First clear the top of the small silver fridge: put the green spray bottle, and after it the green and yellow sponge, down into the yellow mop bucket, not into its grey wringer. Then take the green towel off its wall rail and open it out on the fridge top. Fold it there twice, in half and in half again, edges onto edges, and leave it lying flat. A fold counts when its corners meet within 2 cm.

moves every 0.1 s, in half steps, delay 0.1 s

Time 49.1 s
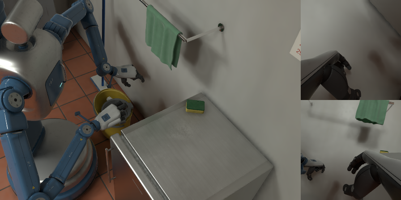C548 R468869553533567567572437528052t521530677i534603678m509603678r486557594l470555584e385851401 L494910651540588526409542497055t521487677i521382678m509438606r486443594l470444585e401808721

L550408459518532484500
L548406460520532483500
L548406460521530485500r500500499
L547406459521530485500
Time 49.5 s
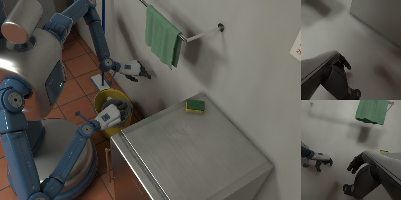C548 R468869553533567567572437528052t521530677i534603678m509603678r486557594l470555584e385851401 L505891643555579528416550523056t521487677i521381678m509438606r486443594l469445585e406800722

L544408458521530485500
L543408457521532485500
L542410452522532486500
L540412446521532488500
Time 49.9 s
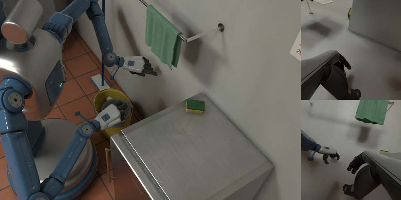C548 R468869553533567567572437528052t521530677i534603678m509603678r486557594l470555584e385852401 L515872635568568527429552548056t521487677i521381678m509438606r486443594l469445585e410791722

L537416441521532488500
L535418433521532488500
L531422426522532489500
L527426418520532490500
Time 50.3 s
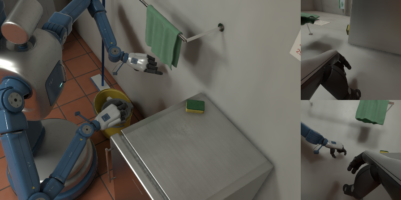C548 R468869553533567567572437528052t521530677i534603678m509603678r486557594l470555584e385851401 L524855622578559522445547570056t521487677i521381678m509438606r486443594l469445585e412787722

L524430414520532490500
L518438408520532493500
L515444405520532493500e527586473
L510448401518532494500e536594464
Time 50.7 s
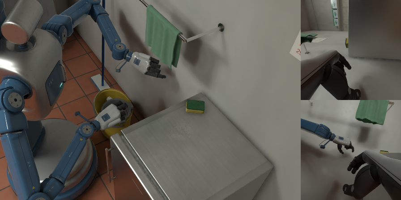C548 R468869553533567567572437528052t521530677i534603678m509603678r486557594l470555584e385851401 L528841604585551514464536586056t521487677i521381678m509438606r486443594l469445585e414799720

L508454398518532497500e549594455
L505454395518530497500e562588446
L506454392519530496500e574582435
L503458392519532496500e579578421
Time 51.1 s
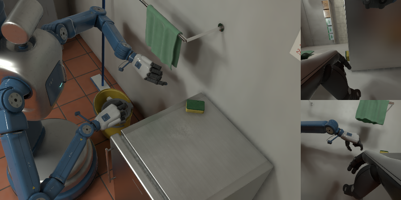C548 R468869553533567566572437528052t521530677i534603678m509603678r486557594l470555584e385852401 L531832584588548504483523596056t521487677i521381678m509438606r486443594l469445585e424817711

L502458390519532499500e584576412
L505458390519530499500e588576397
L506458389519528499500e592562389
L513466395516524498500e590534396
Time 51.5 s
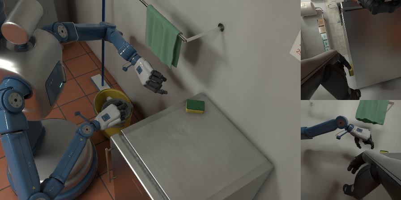C548 R468869553533567566572437528052t521530677i534603678m509603678r486557594l470555584e385852401 L532823561589546493503508600056t521487677i521381678m509438606r486443594l469445585e441833693

L520472404512518499500e582512409
L530482415506512501500
L535492423
L535498435
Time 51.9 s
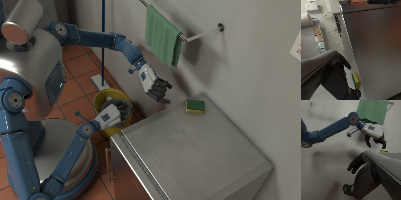C548 R468869553533567567572437528052t521530677i534603678m509603678r486557594l470555584e385852401 L537819542588546487514500599056t521487677i521381678m509438606r486443594l469445585e458837673

L528500450499502498500
L516498471
L505500489
hold
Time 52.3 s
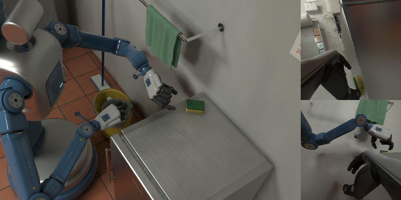C548 R468869553533567567572437528052t521530677i534603678m509603678r486557594l470555584e385852401 L543819533588545487515499599056t521487677i521381678m509438606r486443594l469445585e465838662

hold
hold
hold
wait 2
L497498502
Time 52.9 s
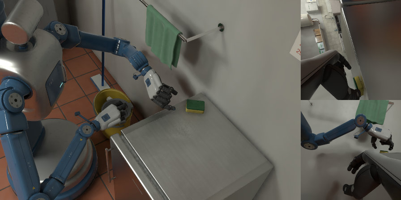C548 R468869553533567567572437528052t521530677i534603678m509603678r486557594l470555584e385851401 L543819533588545486515500599056t521487677i521381678m509438606r486443594l469445585e465839662

hold
L498498501
hold
L506500498t500497500i500503500
L521506495t500495500i500504500m500500499l501500499
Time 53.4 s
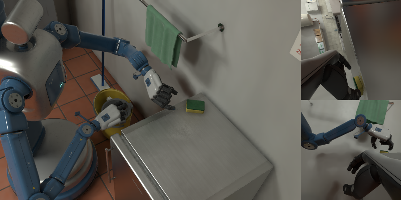C548 R468869553533567567572437528052t521530677i534603678m509603678r486557594l470555584e385851401 L543819533588545486515500599056t521487677i521381678m509438606r486443594l469445585e465839662

L540512491t500499500i500501500
L553516489t500498500i500502500
L556516489500500500500t501500500i499500500
L551512493t500499500i500501500m500500501
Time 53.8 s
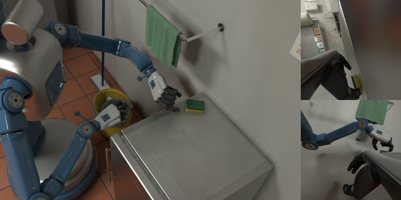C548 R468869553533567567572437528052t521530677i534603678m509603678r486557594l470555584e385852401 L550822531588546486515500599051t521484677i521384678m509438605r486443593l470445584e467839660

L544508493
L538504495
L529502496
L514498499
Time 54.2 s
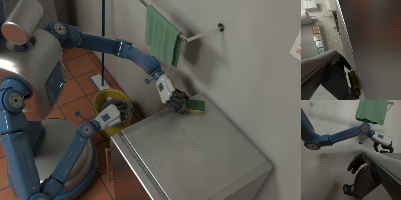C548 R468869553533567567572437528052t521530677i534603678m509603678r486557594l470555584e385852401 L560824530588546486515500599050t521483677i521384678m509438606r486443593l470445584e469838657

hold
L497496500
hold
hold
hold
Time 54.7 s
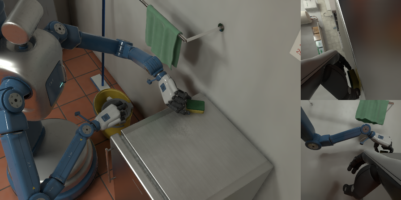C548 R468869553533567567572437528052t521530677i534603678m509603678r486557594l470555584e384852401 L562824529588546486515500599050t521483677i521384678m509438606r486443593l470445584e470837656

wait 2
L497496500t500497500i500503500
Lt500495500i500505500
Li500505500
Lt500496500i500505500
Lt500496500i500505500
Lt500496500i500505500
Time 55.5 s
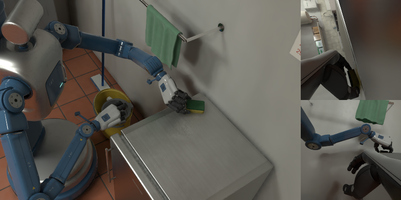C548 R468869553533567567572437528052t521530677i534603678m509603678r486557594l470555584e385852401 L562824529588546486515500599042t521478677i521390678m509438606r486443593l470445584e470837656

Lt500496500i500505500
Lt500495500i500505500
Lt500495500i500506500
Lt500495500i500506500
Lt500494500i500506500
Lt500494500i500507500
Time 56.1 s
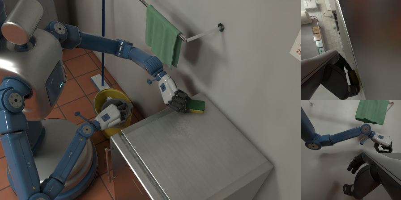C548 R468869553533567567572437528052t521530677i534603678m509603678r486557594l470555584e385852401 L562824529588546486515500599032t521472677i521397679m509438606r486443593l470445584e470837656

Lt500494499i500508499
Lt500494499i500509499
Lt500494499i500504499
Lt501496500i501506499m500500499
Lt501492499i501510498m500500496r500499496l500499497
Lt501491499m500501495r500500496l501500496
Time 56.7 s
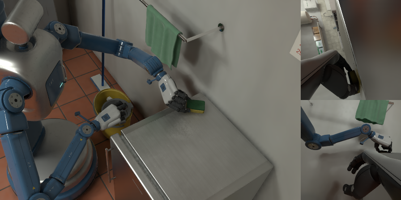C548 R468869553533567567572437528052t521530677i534603678m509603678r486557594l470555584e385852401 L562824529588546486515500599028t521469677i521401679m509438606r486443593l470445584e470837656

Li501510498m500500495r500500496l501499496
Lm500500495r500500496l501499496
Lt500492498m500500495r500500496
Li500507498m500500496r500499496l500499497
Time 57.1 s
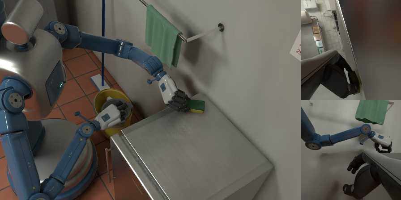C548 R468869553533567567572437528052t521530677i534603678m509603678r486557594l470555584e385852401 L562824529588546486515500599023t522467677i522406678m509438598r486443587l470443579e470837656

Lm500500496r499499496l500499497
Lm500500496r499499496l500499497
Lm500500496r499499496l500499497
L494492502m500499497l500499497
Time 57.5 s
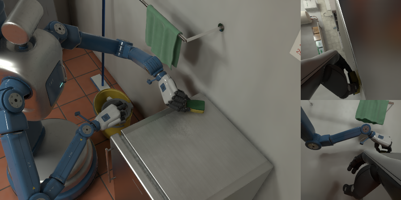C548 R468869553533567567572437528052t521530677i534603678m509603678r486557594l470555584e385852401 L562824529588546486515500599021t521465676i521407677m509438593r486442583l470442575e470837656

L479480505i501506499m500499497r500498498l500499498
L459474515m500498498r500498499
L435478530r500498499
L420488546r499498499e465508550
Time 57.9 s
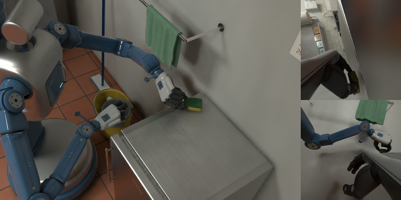C548 R468869553533567567572437528052t521530677i534603678m509603678r486557594l470555584e385851401 L557821531588545486515500599022t521465676i521406678m509437589r486440580l469440573e469837658

L409494556i501507499
L405500559
L406500561
L414508565497496507500t501493499
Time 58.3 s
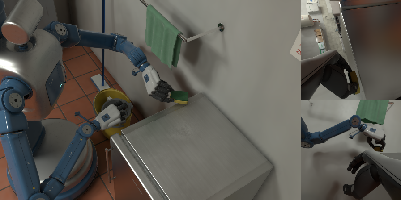C548 R468869553533567567572437528052t521530677i534603678m509603678r486557594l470555584e385851401 L538820543588545486516501599022t521465676i521407678m509436589r485439579l469440572e460837671

L431526572492490513500
L456544576487486519500
L482554574483482524500t500493499i501507498
L499558570480482527500
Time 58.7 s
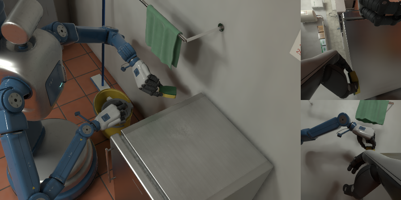C548 R468869553533567567572437528052t521530677i534603678m509603678r486557594l470555584e385851401 L526826557584552488509509599021t522464676i521407678m509436589r485439579l469440572e446836687

L506562567480480527500e434504542
L506562567480480527500i501507499e436502538
L505560568481480528500e440498536
L505560568480480527500e441492535
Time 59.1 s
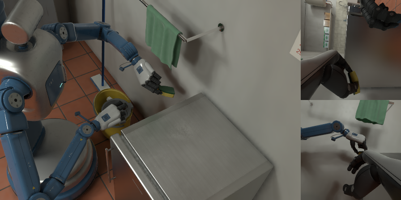C548 R468869553533567567572437528052t521530677i534603678m509603678r486557594l470556584e385851401 L527840571574566489493524597021t521464676i522407678m509436589r485439579l469440572e431835698

L505560568482480526500
L502562568482478526500t501493499i501508498
L496558567480478524500
L491562566482476523500
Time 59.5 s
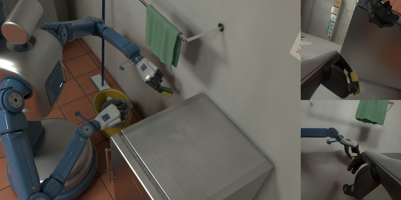C548 R468869553533567567572437528052t521530677i534603678m509603678r486557594l470555584e385852401 L527851583563576488477534591021t521464676i522407678m509436589r485439579l469440572e419832706

L486562567484474522500
L481562566485472523500e431522508
L472560564484472522500e424532501
L466562562485470521500
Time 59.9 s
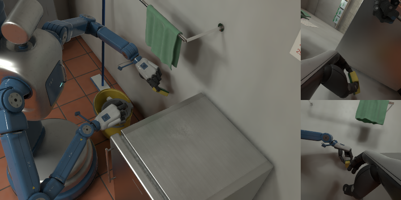C548 R468869553533567567572437528052t521530677i534603678m509603678r486557594l470556584e385851401 L524866599550585486453541578021t522464676i522408678m509436589r485439579l469440572e405832710

L459562559488470518500
L455558557490468517500
L449556556490466517500
L444556553490464517500
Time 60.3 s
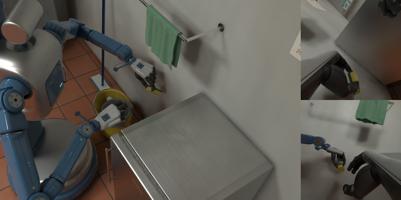C548 R468869553533567567572437528052t521530677i534603678m509603678r486557594l470555584e385851401 L515879611542590486433541562021t522464676i522408678m509436589r485439579l469440572e387840709

L442554549492464516500
L440552546493464515500
L440550546493464515500
L440552546495464516500
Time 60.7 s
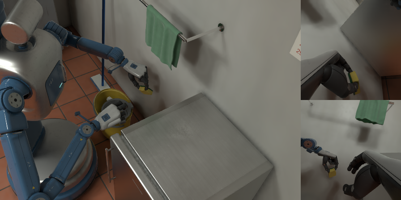C548 R468869553533567567572437528052t521530677i534603678m509603678r486557594l470555584e385851401 L503890622535593488416537539021t522464676i522408678m509436589r485439579l469440572e364852699

L440550546495464516500
L438550544493464515500
L437550546493464515500
L438552547493464515500
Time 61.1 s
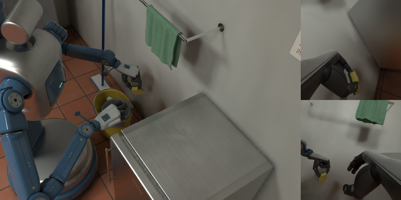C548 R468869553533567567572437528052t521530677i534603678m509603678r486557594l470555584e385852401 L492900631529595489406530518021t522464676i522408678m509436589r485439579l469440572e344860685

L440552546493464515500
L438552544493464515500
L437552543493464515500
L434552542493464515500
